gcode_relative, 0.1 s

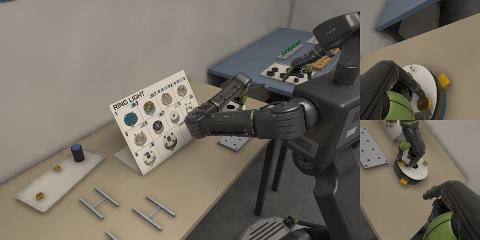R 328 -231 1040, 0 2 -100, 71 71 1, 72, tips 15 -12 123, 15 105 124, 7 44 75, -10 40 67, -21 39 59. L 451 -5 907, 1 0 -100, -75 66 -1, 10, tips 14 -29 124, 16 -64 126, 7 -45 73, -10 -40 65, -21 -40 59. Base. Camera -372 857 1614, 71 -44 -55, -54 -84 -2

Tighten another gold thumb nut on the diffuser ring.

T1 G91 G1 X0.0 Y0.0 Z0.0 A0.0 B0.0 C0.0 S71.7
T2 G91 G1 X0.0 Y0.0 Z0.0 A0.0 B0.0 C0.0 S0.0
T2 M100 (thumb) -1.3 -1.0 0.5
T2 M100 (index) 1.6 1.1 0.1
